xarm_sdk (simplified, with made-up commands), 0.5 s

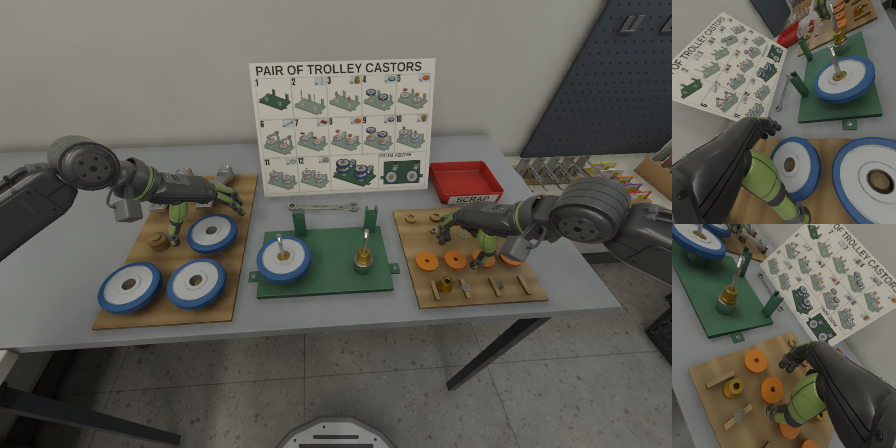R 431 -238 45, 2 1 -100, 83 56 2, 56, tips 15 11 125, 24 82 125, 7 83 126, -10 40 66, -21 39 60. L 480 255 59, 1 0 -100, -62 78 -1, 96, tips 15 20 119, 21 -114 120, 4 -113 121, -13 -114 118, -28 -110 98. Base. Head 0 48. Camera 101 0 489, 67 0 -75, 0 -100 0
right.set_servo_cartesian([431.1, -238.5, 45.1, 178.7, 0.1, 124.0])
right.set_gripper_position(495)
right.move_thumb(15.0, 11.3, 124.5)
right.move_index(23.9, 81.9, 125.3)
right.move_middle(6.6, 82.6, 125.7)
right.move_ring(-9.9, 39.9, 65.7)
right.move_little(-21.4, 38.7, 59.6)
left.set_servo_cartesian([479.9, 254.6, 59.3, -179.6, 0.6, -141.5])
left.set_gripper_position(850)
left.move_thumb(15.1, 19.7, 119.0)
left.move_index(21.2, -113.5, 119.8)
left.move_middle(4.0, -113.5, 121.1)
left.move_ring(-12.7, -114.4, 117.6)
left.move_little(-27.8, -110.5, 98.0)
base.move(0.0, 0.0, 0.0)
head.move(0.1, 48.1)

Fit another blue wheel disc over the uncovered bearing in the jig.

right.set_servo_cartesian([431.0, -238.5, 45.1, 178.7, 0.1, 124.0])
right.move_thumb(15.2, 10.8, 124.5)
right.move_index(23.9, 82.1, 125.3)
right.move_middle(6.6, 82.7, 125.7)
right.move_ring(-9.9, 39.8, 65.7)
right.move_little(-20.8, 38.8, 59.0)
left.set_servo_cartesian([479.3, 254.2, 44.4, -179.6, 0.6, -141.5])
left.move_thumb(15.2, 19.9, 118.9)
left.move_index(21.1, -113.5, 119.8)
left.move_middle(4.1, -114.0, 121.3)
left.move_ring(-12.6, -113.7, 117.3)
left.move_little(-28.3, -112.2, 96.5)
base.move(0.0, -0.1, 0.0)
head.move(0.2, 48.0)
